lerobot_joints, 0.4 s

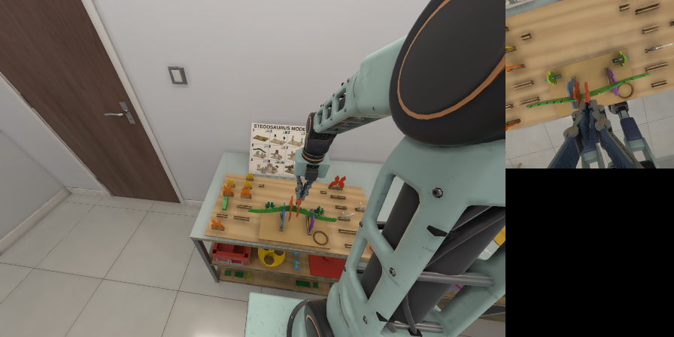R joints -14 9 -12 121 2 50 2, 411 16 240, 0 0 -100, -2 -100 0, 3. Torso joints 353. Base. Camera 2 145 735, 73 9 -68, 12 -99 0
{"j1.pos": -14.0, "j2.pos": 9.3, "j3.pos": -12.4, "j4.pos": 120.7, "j5.pos": 2.2, "j6.pos": 50.2, "j7.pos": 1.6, "grip.pos": 2, "t1.pos": 353.1, "forward.pos": 0.0, "left.pos": 0.0, "turn_left.pos": 0.0}

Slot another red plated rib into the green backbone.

{"j1.pos": -13.7, "j2.pos": 9.9, "j3.pos": -12.3, "j4.pos": 120.8, "j5.pos": 2.7, "j6.pos": 49.7, "j7.pos": 0.8, "grip.pos": 0, "t1.pos": 353.1, "forward.pos": 0.0, "left.pos": -0.1, "turn_left.pos": 0.0}
